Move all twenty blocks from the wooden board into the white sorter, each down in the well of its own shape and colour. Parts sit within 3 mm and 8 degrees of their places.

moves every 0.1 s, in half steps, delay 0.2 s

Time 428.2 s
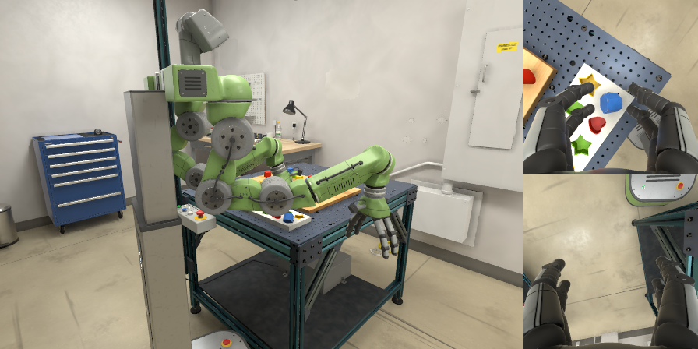C515 R582613456500600500453500588126t518426647i518574647m482574647r482426647e509573452 L530612532535593496466509406049t518533646i518468647m482467647r482534647e436582538

L497504501503512499500
hold
hold
hold
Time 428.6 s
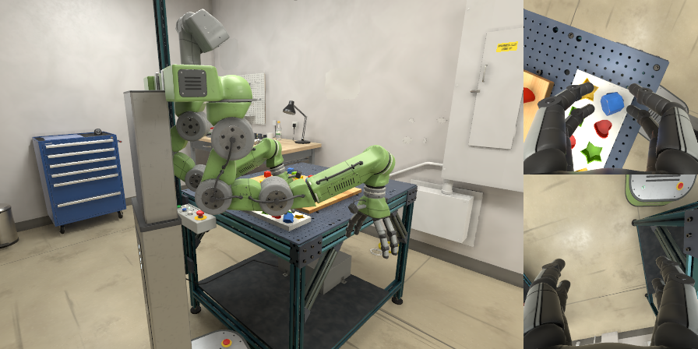C515 R582613456500600500453500588126t518426647i518574647m482574647r482426647e509573452 L530613532535593494455511411050t518533646i518468647m482467647r482533647e436583538

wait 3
L498492499500502500500
L501488498501506503500e514498499
L505490499501518505500e529504499
L513494498503530507500
L519498495507546511500
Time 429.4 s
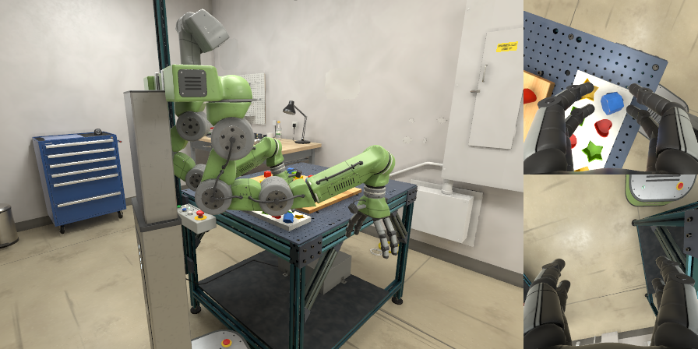C515 R582613456500600500453500588126t518426647i518574647m482574647r482426647e509573452 L530612532534594493453511412050t518533646i518468647m482467647r482533647e437583538

L523500493511560513500
L523500493512570512500
L520500494510572511500
L518500494512572507500
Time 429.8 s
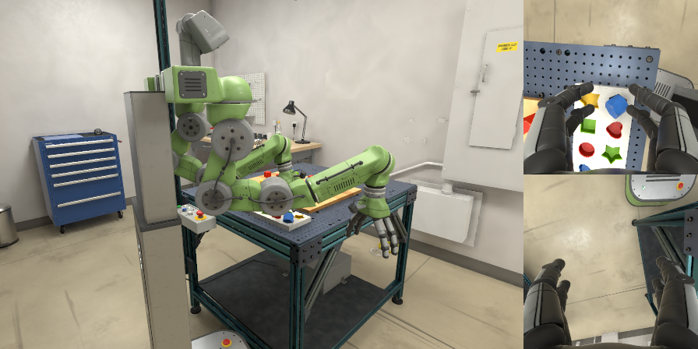C515 R582613456500600500453500588126t518426647i518574647m482574647r482426647e509573452 L534612531522597488423510437050t518533646i518467647m482467647r482533647e451580538

L514500497513574506500
L511500497511572505500
L508498498511572502500
L504500500509572501500
